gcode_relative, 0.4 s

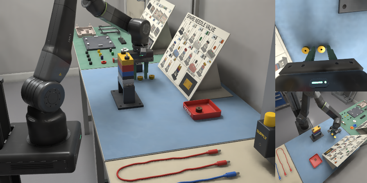R 431 299 19, 0 0 -100, -98 -20 0, 39. Base. Camera 363 -1150 598, 3 91 -41, 100 -4 -1

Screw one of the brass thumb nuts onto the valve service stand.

G91 G1 X-0.4 Y-0.3 Z-2.4
